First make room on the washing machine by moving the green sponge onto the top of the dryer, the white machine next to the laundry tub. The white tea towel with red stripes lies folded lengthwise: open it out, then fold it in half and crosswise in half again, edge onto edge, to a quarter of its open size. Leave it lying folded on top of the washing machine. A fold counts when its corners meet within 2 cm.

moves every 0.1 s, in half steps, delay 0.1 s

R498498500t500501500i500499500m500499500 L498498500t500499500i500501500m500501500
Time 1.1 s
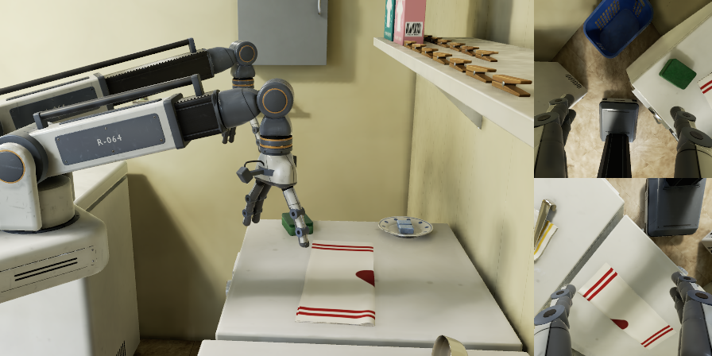C516 R507602505500600500435500576126t500425646i512574647m488574647e483546508 L488592643500600501565500424126t500575645i512426647m488426647e465536633

R500498506500504500500t500509500i500491500m500491500 L498498500500504500500t500491500i500509500m500509500
R501498518500512500500t500512500i500488500m500488500 L496500501500512500500t500488500i500512500m500512500
R503500536500526500500t500511500i500489500m500489500 L492500502500526500500t500489500i500511500m500511500
R506504554500540500500t500508499i500490499m500490499 L490502502500538500500t500491500i500511500m500511500
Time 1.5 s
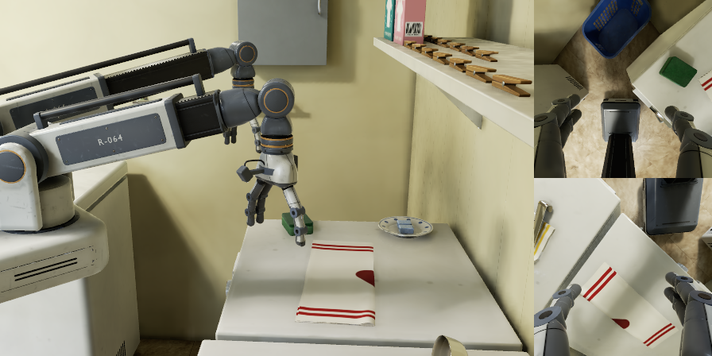C516 R508602508500600500440500580112t500435646i512564647m488564647e483546509 L488592643500600501560501420112t500566646i512436647m488436647e465537633

R509506568500548500500t500507500i500489500m500489500 L488504503500548500500t500493500i500511500m500511500
R510506574500554500500t500506500i500490500m500490500 L488506503500552500500t500494500i500511500m500511500
R511506576502556500500t500506500i500495500m500495500 L486504503500554498500t500494500i500511500m500511500
R511508576502556500500t500507500i500497500m500497500 L486504503500554498500t500494500i500511500m500511500
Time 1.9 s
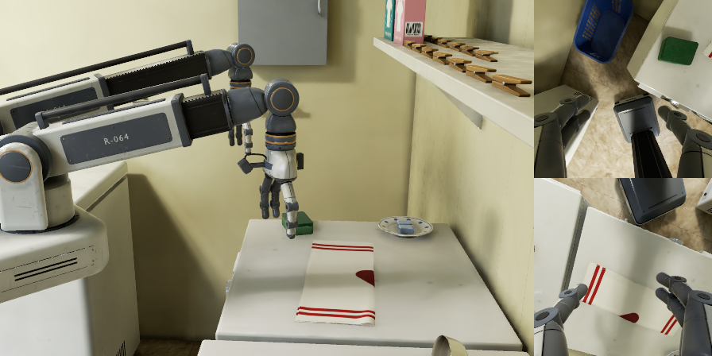C516 R510604522499600499472501596092t500443646i512552647m488552647e485547519 L486593644500600501529501404091t500557646i512448647m488448647e463538634

R509506576502554500500t500503501i500495500m500495500 L487504505500554500500t500493500i500511500m500511500
R509506576500554500500t500499500i500499500m500499500 L489506505500554500500t500492500i500511500m500511500
R511506576500556500500t500501500 L488504503500554500500t500491500i500512500m500512500
R511508576502556500500t500510500i500493500m500493500 L486504503500552500500t500491500i500512500m500512500
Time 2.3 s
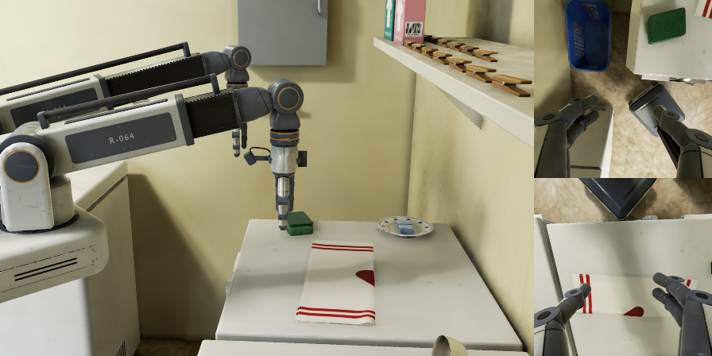C516 R513606540499600499516501599086t500446646i512549647m488549647e489549535 L483595645501600500485501401068t500547646i512462647m488462647e460539635

R511506576501556498500t500503500i500501500m500501500 L486504503500552500500t500491500i500512500m500512500
R509506576500556498500 L488504503500554500500t500491500i500513500m500513500
R509506576500556500500t500497499 L488504503500554500500t500489500i500513500m500513500
R511506576502556500500 L488506503500554500500t500488500i500512500m500512500
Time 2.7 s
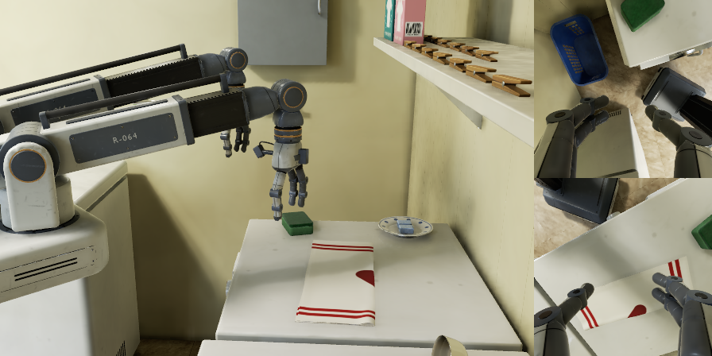C516 R515608554500600499550501587082t500450646i512549647m488549647e491550545 L481596645501600500453501412046t500538646i512475647m488475647e459540635

R511506576502556500500 L488506503500554500500t500487500i500506500m500506500
R511506576502556500500 L488504503500554500500t500487499i500505499m500505499
R511506576502556500500 L488504503500554500500t500487499
R511506576502554500500 L488504503500554500500t500493498i500507498m500507498
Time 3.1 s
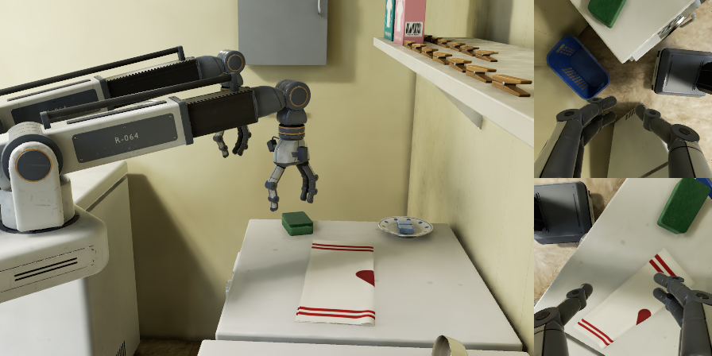C516 R518609570500600500580500560083t500449645i512550647m488550647e494551559 L479598646500600500423500436022t500523646i512484647m488484647e457542636

R509508576500552500500 L488504503500550500500t500497500i500501500m500501500
R509512576500548500500 L488504503500546500500t500495498i500503499m500503499
R511518576502536500500 L490502502500534500500t500488496i500508497m500508497
R511526576502522500500 L494500501500520500500t500499500i500501500m500501500
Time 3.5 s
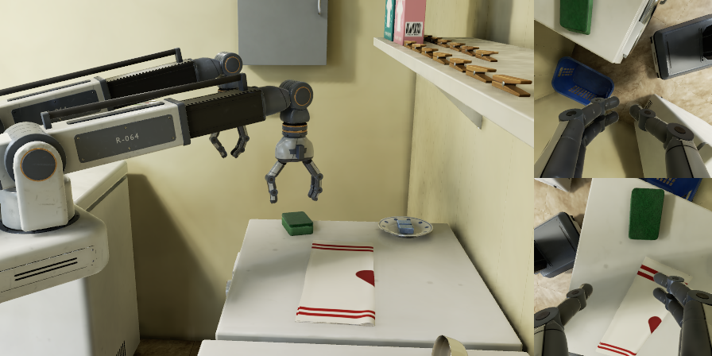C516 R521613588500600500597501526084t500449645i512550647m488550647e499554576 L477599647500600500405500469008t500514644i512489645m488489645e455543636

R511532578 L496498501500510500500t500495499i500504499m500504499
R511536578 L498498499t500505503i500494502m500494502
R510536574
R510534572
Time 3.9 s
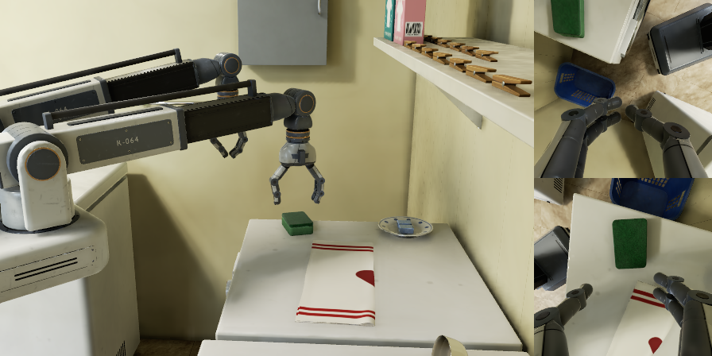C516 R523620603499600500598501522084t500449645i512550647m488550647e502559587 L477600647500600500404500473006t500513644i512489645m488489645e455543637

R507528560
R505518542
R502508522
hold
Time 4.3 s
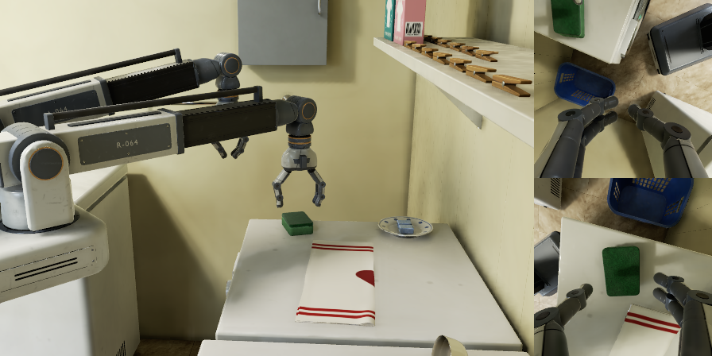C516 R525626614500600500598500522084t500449645i512550647m488550647e504565600 L477600647500600500404500473012t500515645i512486646m488486646e455543636

hold
R498498499500502498500
hold
R498496499500500500500
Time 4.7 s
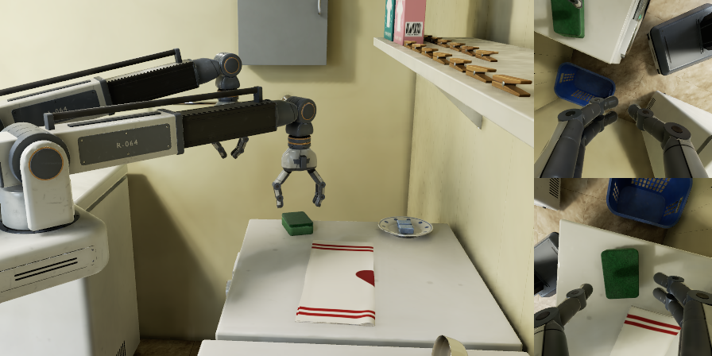C516 R525626614500600500598500521084t500449645i512550647m488550647e504565600 L477600647500600500404500473012t500515645i512486646m488486646e455543636

L496494499
hold
hold
hold
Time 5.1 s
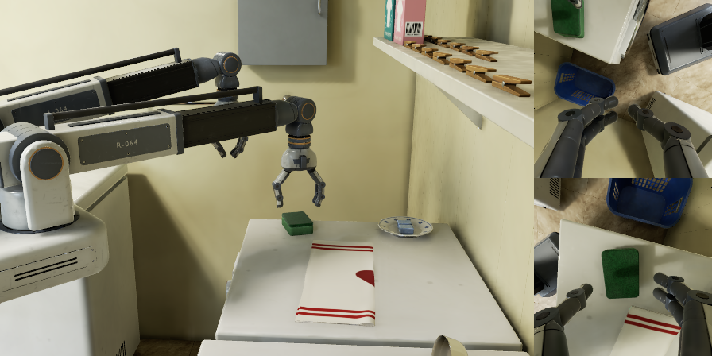C516 R525626614500600500598500521084t500449645i512550647m488550647e504565600 L477599647500600500404500473012t500515645i512486646m488486646e454543636

R498506500
R496516501t500504500i500497500m500497500
R495530503t500505500i500498500m500498500
R493540504t500509500i500495500m500495500
R494542501t500500501i500499500m500499500
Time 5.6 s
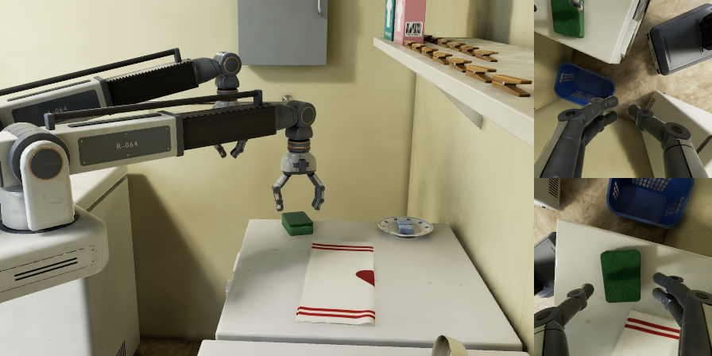C516 R524631615500600500598500521078t500453645i512548647m488548647e504570600 L477599647500600500404500473012t500515645i512486646m488486646e454543636

R496536499t500503500i500496500m500496500
R498524499t500498500
R498512499t500508500i500489500m500489500
Rt500511500i500488500m500488500
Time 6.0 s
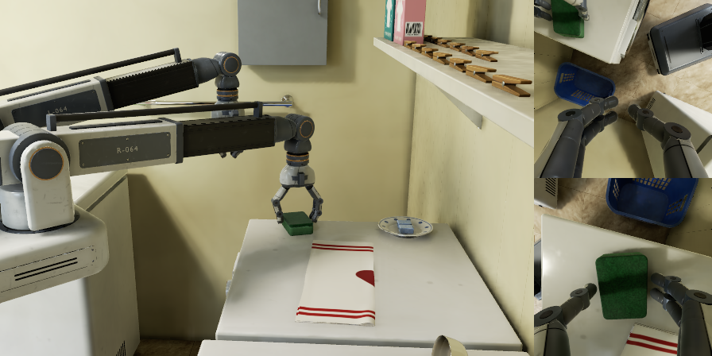C516 R524637615500600500598500521073t500455646i512545647m488545647e503575600 L477599647500600500404500473012t500515645i512486646m488486646e454543636

R500500498t500511500i500488500m500488500
R500498500t500504499i500497499m500497499
Rt500509499i500493499m500492499
Rt500515497i500489498m500489498
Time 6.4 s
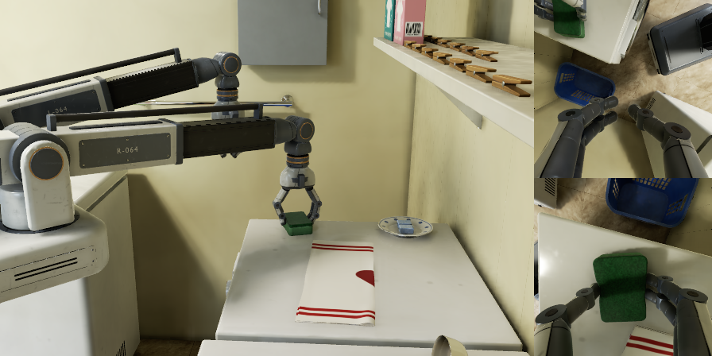C516 R524638615500600500598500522056t500463646i512535647m488536647e503575600 L477599647500600500404500473012t500515645i512486646m488486646e454543636

hold
Rt500514497i500489498m500489498
Rt500510498
Rt500506499i500493499m500494499
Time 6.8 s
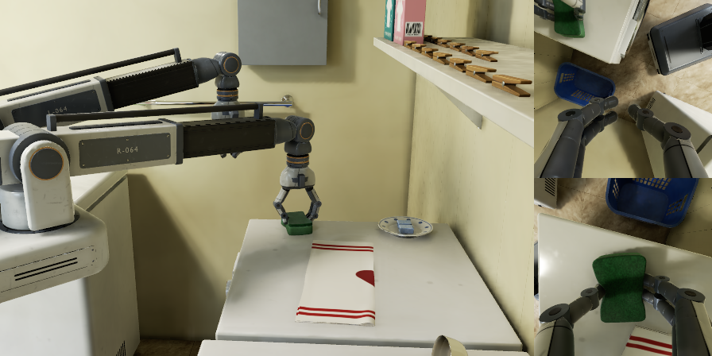C516 R524638615500600500598500522042t500471645i512530646m488530646e503575600 L477599647500600500404500473012t500515645i512486646m488486646e454543636

Rt500504500i500495500m500496500
Rt500502500i500497500m500497500
Rt500502500i500498500m500497500
Rt500502500m500497500
Rt500502500i500498500m500498500
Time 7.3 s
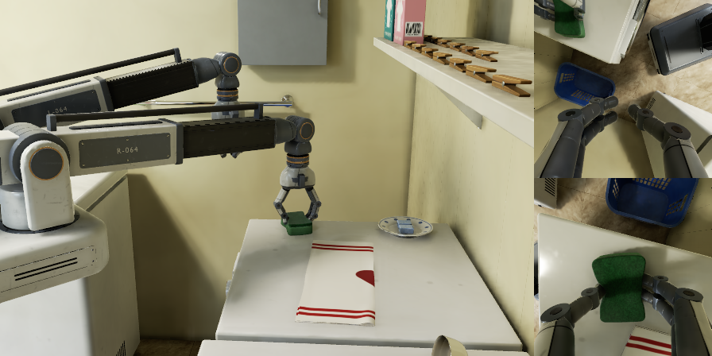C516 R524638615500600500598500522044t500469646i512530647m488530647e504575600 L477599647500600500404500473012t500515645i512486646m488486646e454543636

R496496499t500502500
R495496497i500498500
hold
R498496499t500503499
hold
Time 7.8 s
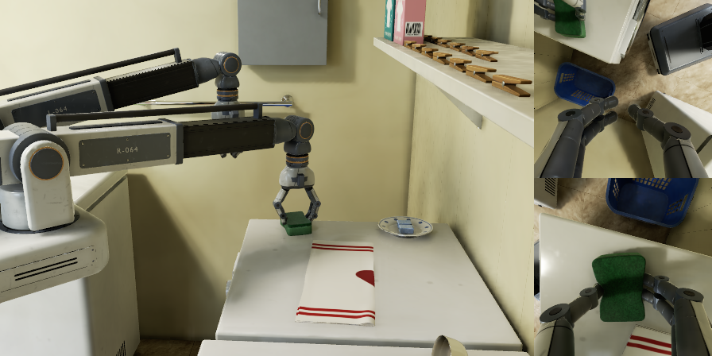C516 R523638615500600500598500522047t500467646i512531647m488531647e503575600 L477599647500600500404500473012t500515645i512486646m488486646e454543636

Rt500503499
R497490497m500498500
R498478492
R496462484
R493444473
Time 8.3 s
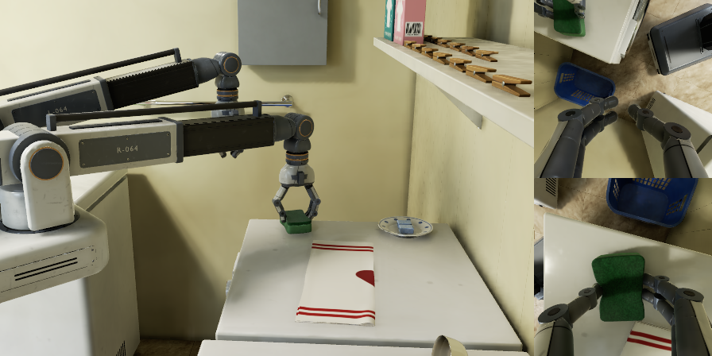C516 R523634613500600500598500522048t500466646i512531647m488531647e503572599 L477599647500600500404500473012t500515645i512486646m488486646e454543636

R486440454
R483446432
R478462415
R477474401
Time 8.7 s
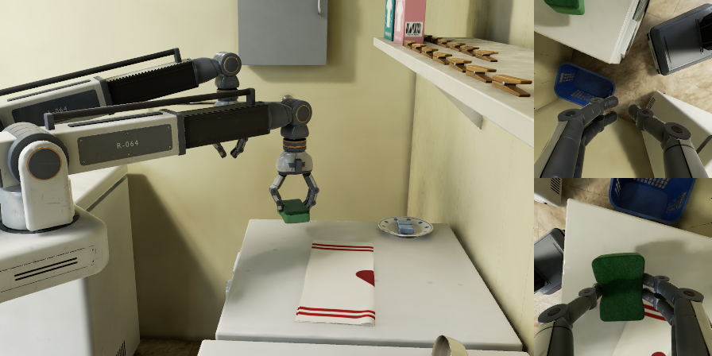C516 R521624603500600500598500522048t500466646i512531647m488531647e500565591 L477599647500600500404500473012t500515645i512486646m488486646e454543636

R476486390500502500500
R477494386500504500500
R477496384498504500500
R475496387498504500500
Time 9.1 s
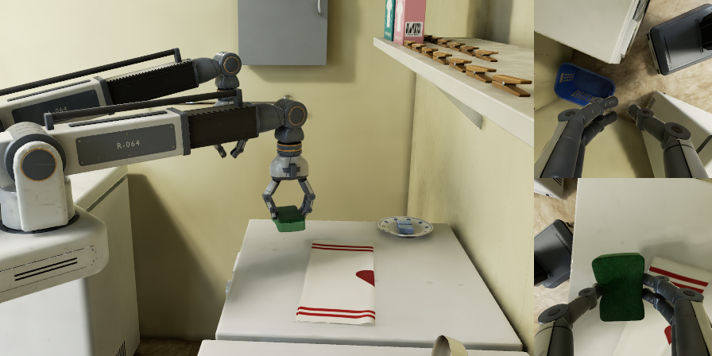C516 R516622577500600500598500519048t500466646i512531647m488531647e493562566 L477599647500600500404500473012t500515645i512486646m488486646e454543636

R475496387498504500500
R477498384500506500500
R477498384
R477498384498504500500
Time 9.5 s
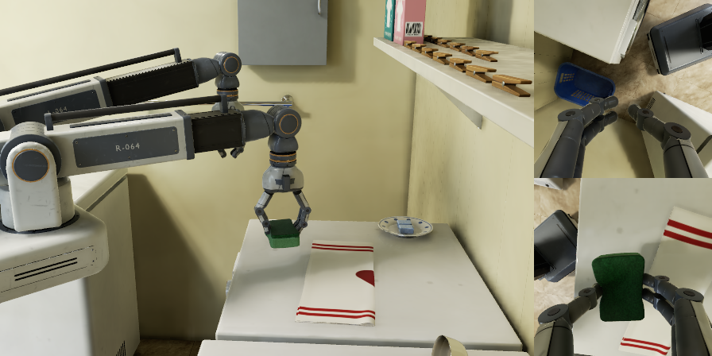C516 R511622553500600501599500516048t500466646i512531647m488531647e487562545 L477599647500600500404500473012t500515645i512486646m488486646e454543636

R477498386498504500500
R477498386498504500500
R475496385498504500500
R475496385498506500500
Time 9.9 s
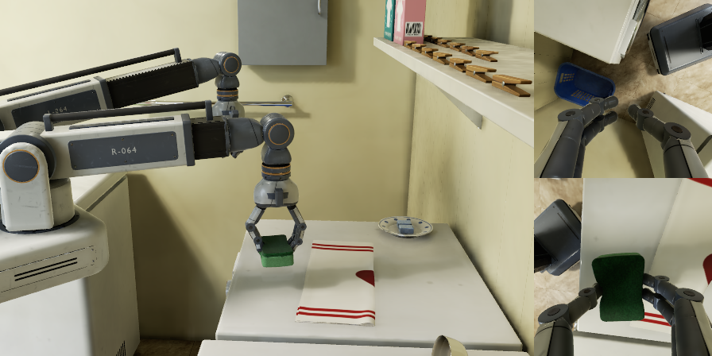C516 R507622529500600500599500513048t500466646i512531647m488531647e482562526 L477599647500600500404500473012t500515645i512486646m488486646e454543636

R475498387
R475498387500504500500
R473498387498504500500
R472498389498504499500
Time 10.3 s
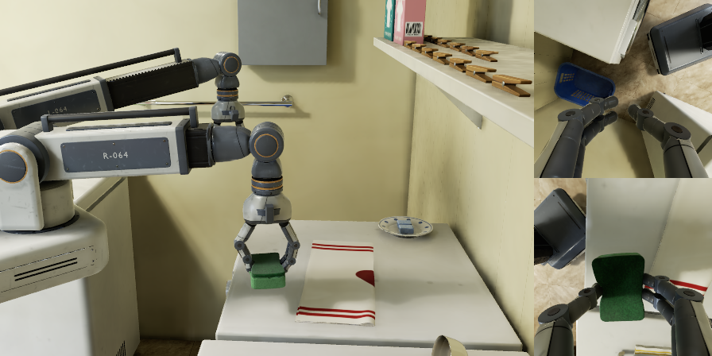C516 R502622508500600501599500510048t500466646i512531647m488531647e478562512 L477599647500600500404500473012t500515645i512486646m488486646e454543636

R471498394498504499500
R468496397498504500500
R466498399498504500500
R467502401
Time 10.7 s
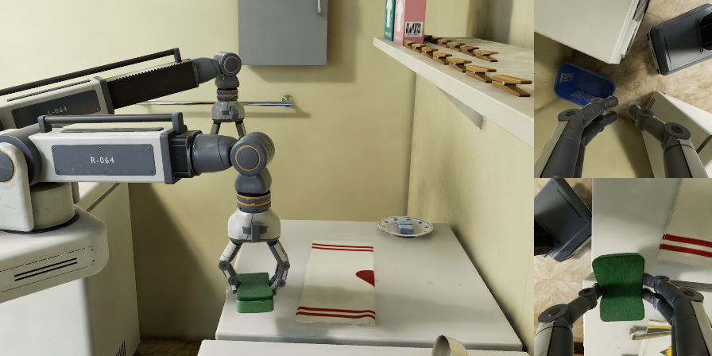C516 R496622483500600500600500507048t500466646i512531647m488531647e472562491 L477599647500600500404500473012t500515645i512486646m488486646e454543636

R468510405498502500500
R468522413
R472532429500502500500
R478538446
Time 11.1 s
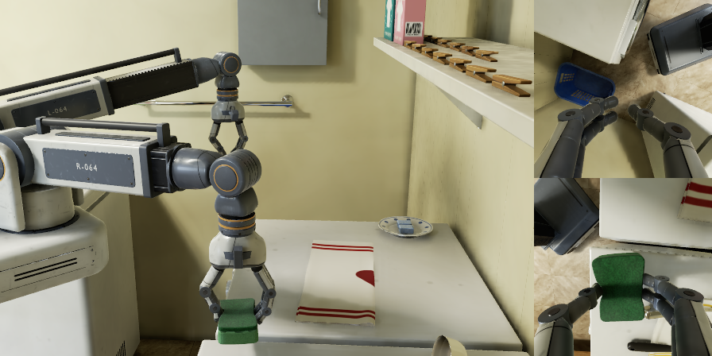C516 R490627465500600501600500506048t500466646i512531647m488531647e467566477 L477599647500600500404500473012t500515645i512486646m488486646e454543636

R484540463
R491540482
R496532493
R498522500498500500500
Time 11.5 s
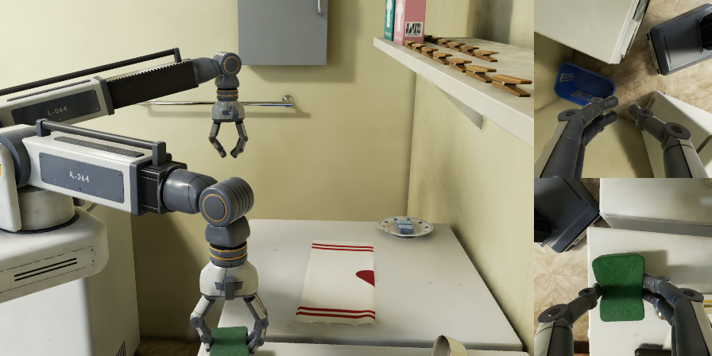C516 R488636460500600501600500506048t500466646i512531647m488531647e466573472 L477599647500600500404500473012t500515645i512486646m488486646e454543636

R498512500
hold
hold
hold
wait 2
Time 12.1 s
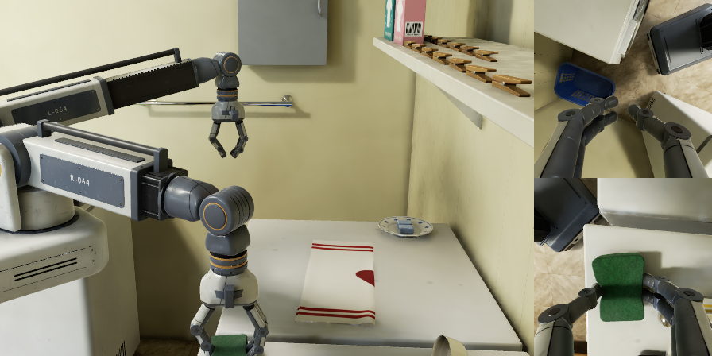C516 R488637460500600500600500506048t500466646i512531647m488531647e466574473 L477599647500600500404500473012t500515645i512486646m488486646e454543636

R499496502
hold
hold
R500498500
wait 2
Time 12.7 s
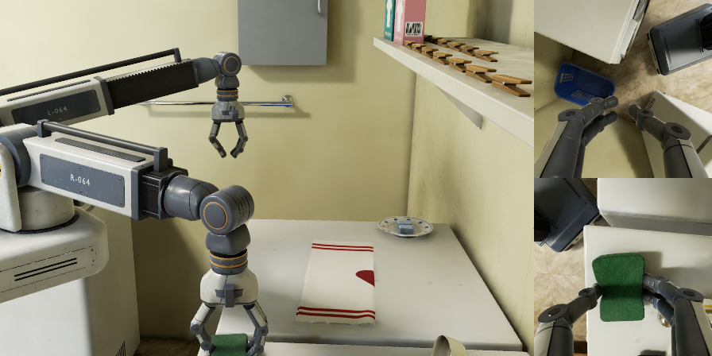C516 R488637460500600500600500506048t500466646i512531647m488531647e466574473 L477599647500600500404500473012t500515645i512486646m488486646e454543636

R498500500
R498502500i500498499
R498502500t500500499i500501500m500501500
Rt500494500i500508500m500508500
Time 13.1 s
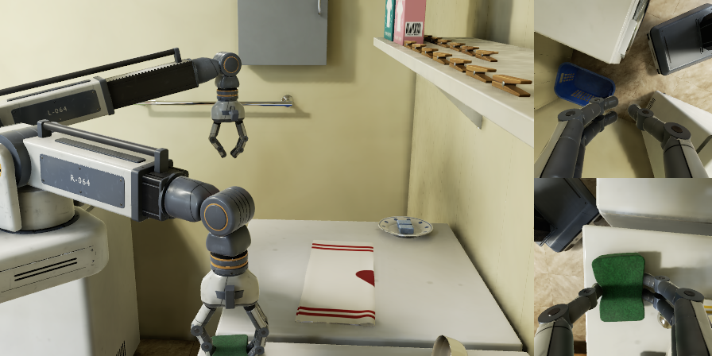C516 R488638460500600500600500506049t500466646i512532647m488532647e466575473 L477599647500600500404500473012t500515645i512486646m488486646e454543636

Rt500490500i500511500m500512500
Rt500491500i500511499m500511499
Rt500493499
Rt500497500i500503500m500503500
